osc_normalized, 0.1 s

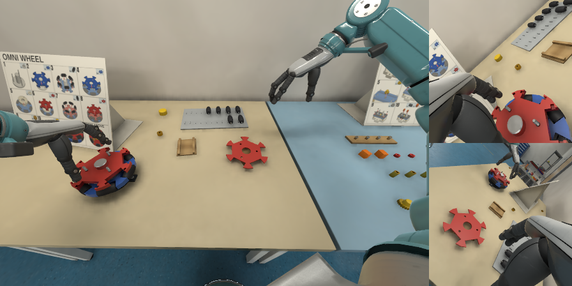R 499 -419 167, 0 0 -100, 34 94 0, 96, tips 15 -10 124, 24 104 125, 6 104 126. L 538 165 106, 1 -6 -100, -91 41 -3, 96, tips 15 12 123, 24 -103 125, 6 -105 125. Base. Head -23 44. Camera 202 -32 383, 66 -27 -70, -38 -92 0

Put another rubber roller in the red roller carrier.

[0.000, 0.000, 0.000, 0.000, 0.000, 0.000, -0.99, 0.000, 0.000, 0.000, 0.000, 0.000, 0.000, 0.000, 0.000, 0.000, -0.082, 0.102, 0.031, 0.009, 0.003, 0.018, -1.00, 0.000, 0.000, 0.000, 0.000, 0.000, 0.000, 0.000, 0.000, 0.000, 0.000, 0.000, 0.000, 0.000, 0.000]
